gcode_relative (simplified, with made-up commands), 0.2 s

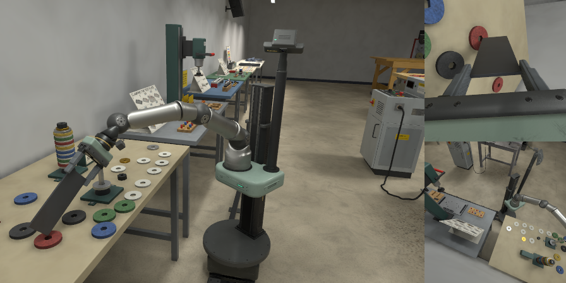R 900 64 169, 77 19 -62, 60 15 79, 76. Base. Camera 1187 977 601, -66 -68 -33, -73 69 3

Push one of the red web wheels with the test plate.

G91 G1 X0.6 Y0.5 Z-12.3 A0.0 B0.0 C0.0 S65.3
